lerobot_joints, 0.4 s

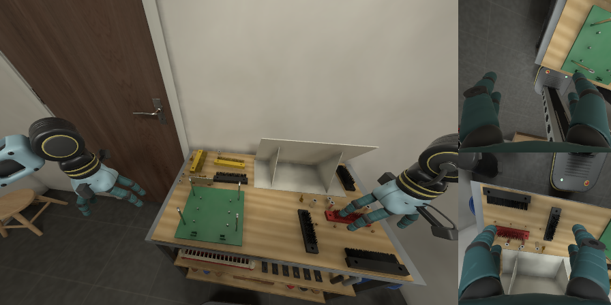R joints 108 92 -98 128 -85 98 120, 349 -353 234, 0 0 -100, -12 99 0, 112, tips 19 -66 131, 19 66 131, -19 66 131, -19 -66 131. L joints 47 92 -38 130 97 -96 144, 347 347 235, 0 0 -100, 27 -96 0, 112, tips 19 66 131, 19 -66 131, -19 -66 131, -19 66 131. Torso joints 680. Base. Head 4 41. Camera 137 8 628, 75 5 -66, 7 -100 0
{"right_j1.pos": 108.1, "right_j2.pos": 92.3, "right_j3.pos": -98.4, "right_j4.pos": 128.4, "right_j5.pos": -84.7, "right_j6.pos": 97.9, "right_j7.pos": 119.6, "right_grip.pos": 100, "right_thumb_x.pos": 18.6, "right_thumb_y.pos": -66.0, "right_thumb_z.pos": 131.1, "right_index_x.pos": 18.6, "right_index_y.pos": 65.8, "right_index_z.pos": 131.2, "right_middle_x.pos": -18.6, "right_middle_y.pos": 65.7, "right_middle_z.pos": 131.2, "right_ring_x.pos": -18.6, "right_ring_y.pos": -65.8, "right_ring_z.pos": 131.2, "left_j1.pos": 46.9, "left_j2.pos": 92.4, "left_j3.pos": -37.6, "left_j4.pos": 129.6, "left_j5.pos": 97.2, "left_j6.pos": -96.0, "left_j7.pos": 144.0, "left_grip.pos": 100, "left_thumb_x.pos": 18.6, "left_thumb_y.pos": 66.1, "left_thumb_z.pos": 131.1, "left_index_x.pos": 18.6, "left_index_y.pos": -66.1, "left_index_z.pos": 131.0, "left_middle_x.pos": -18.6, "left_middle_y.pos": -66.1, "left_middle_z.pos": 131.0, "left_ring_x.pos": -18.6, "left_ring_y.pos": 66.1, "left_ring_z.pos": 131.0, "t1.pos": 679.7, "forward.pos": 0.0, "left.pos": 0.0, "turn_left.pos": 0.0, "pan.pos": 4.1, "tilt.pos": 41.3}

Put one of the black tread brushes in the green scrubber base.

{"right_j1.pos": 108.1, "right_j2.pos": 92.0, "right_j3.pos": -98.5, "right_j4.pos": 128.2, "right_j5.pos": -84.6, "right_j6.pos": 97.8, "right_j7.pos": 119.7, "right_grip.pos": 100, "right_thumb_x.pos": 18.6, "right_thumb_y.pos": -65.8, "right_thumb_z.pos": 131.2, "right_index_x.pos": 18.6, "right_index_y.pos": 65.7, "right_index_z.pos": 131.2, "right_middle_x.pos": -18.6, "right_middle_y.pos": 65.7, "right_middle_z.pos": 131.2, "right_ring_x.pos": -18.6, "right_ring_y.pos": -65.7, "right_ring_z.pos": 131.2, "left_j1.pos": 46.8, "left_j2.pos": 92.3, "left_j3.pos": -37.6, "left_j4.pos": 129.4, "left_j5.pos": 97.0, "left_j6.pos": -96.0, "left_j7.pos": 143.9, "left_grip.pos": 100, "left_thumb_x.pos": 18.6, "left_thumb_y.pos": 66.1, "left_thumb_z.pos": 131.1, "left_index_x.pos": 18.6, "left_index_y.pos": -66.1, "left_index_z.pos": 131.0, "left_middle_x.pos": -18.6, "left_middle_y.pos": -66.1, "left_middle_z.pos": 131.0, "left_ring_x.pos": -18.6, "left_ring_y.pos": 66.1, "left_ring_z.pos": 131.0, "t1.pos": 679.7, "forward.pos": -10.0, "left.pos": -111.9, "turn_left.pos": 4.4, "pan.pos": 4.1, "tilt.pos": 41.3}
